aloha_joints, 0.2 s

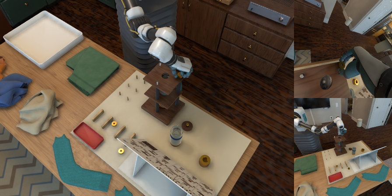R joints 59 7 66 42 -108 -56, 615 -191 289, 0 0 -100, 34 94 0, 22, tips 15 27 125, 24 64 126, 6 64 126, -10 40 66, -21 39 59. Torso joints 417. Base. Camera 1193 -683 1199, -50 27 -83, 51 86 -3
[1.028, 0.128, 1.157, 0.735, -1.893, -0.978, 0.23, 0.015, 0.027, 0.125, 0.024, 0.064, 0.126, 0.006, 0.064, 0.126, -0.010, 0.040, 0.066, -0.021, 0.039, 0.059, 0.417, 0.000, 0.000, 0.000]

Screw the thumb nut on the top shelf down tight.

[0.902, 0.098, 1.387, 0.565, -1.795, -0.623, 0.05, 0.016, 0.049, 0.118, 0.022, 0.052, 0.122, 0.006, 0.057, 0.121, -0.010, 0.040, 0.063, -0.020, 0.039, 0.056, 0.417, 0.000, 0.000, 0.000]
